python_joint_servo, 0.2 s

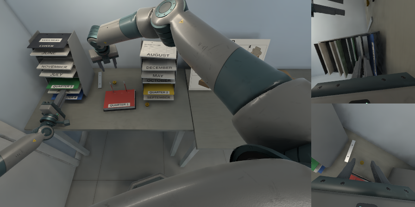R joints 91 -2 -120 54 -91 53 -121, 817 34 142, 37 2 -93, 6 -100 1, 61. L joints 35 47 -68 79 -88 -27 58, 768 313 77, 95 -31 -7, -6 2 -100, 6. Torso joints 742. Base. Camera 124 -20 715, 53 -18 -83, -31 -95 0
right.servo_j([1.592, -0.029, -2.101, 0.951, -1.587, 0.928, -2.120])
right.gripper.move(0.061)
left.servo_j([0.605, 0.815, -1.194, 1.387, -1.528, -0.475, 1.017])
left.gripper.move(0.006)
torso.move(0.742)
base.move(0.000, 0.000, 0.000)

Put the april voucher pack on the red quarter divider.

right.servo_j([1.593, -0.029, -2.101, 0.952, -1.588, 0.928, -2.119])
left.servo_j([0.576, 0.854, -1.183, 1.447, -1.474, -0.469, 0.961])
left.gripper.move(0.000)
